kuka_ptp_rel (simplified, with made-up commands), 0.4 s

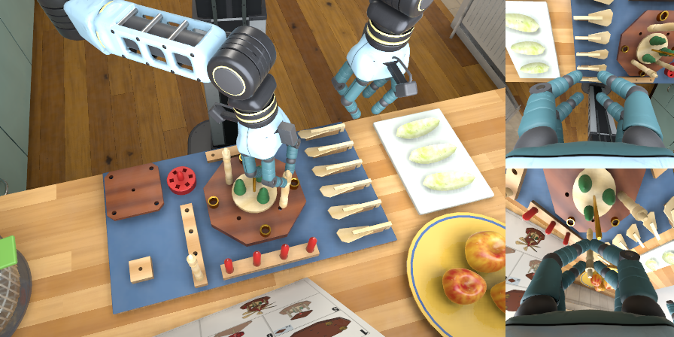R joints 89 6 -83 64 -95 80 93, 565 57 179, 15 22 -96, -83 56 -1, 0, tips 19 -5 130, 19 6 130, -19 13 131, -19 -13 131. L joints 109 51 -98 103 -77 93 -28, 470 212 230, 0 -1 -100, 18 -98 1, 20, tips 19 18 131, 19 -18 131, -19 -17 131, -19 18 131. Torso joints 787. Base. Camera 886 -4 738, -51 4 -86, 8 100 0

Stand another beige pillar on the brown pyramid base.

R: PTP_REL {A1 -1.32, A2 1.36, A3 -0.50, A4 2.69, A5 -0.56, A6 -1.29, A7 0.64}
L: GRIP(20.3)
